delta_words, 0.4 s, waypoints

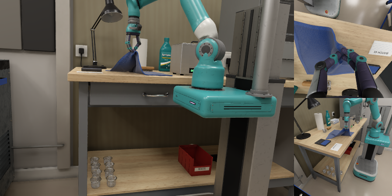R -78 -51 1180, -1 100 0, -89 -1 -46, 0, tips 0 -10 123, 10 2 123, -10 2 124. Camera 976, 1 16 99, 100 -5 0

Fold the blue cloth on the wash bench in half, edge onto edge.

R right 54 up 6 away 17 cw 23 tipright 1t500519490i500486493m500484491
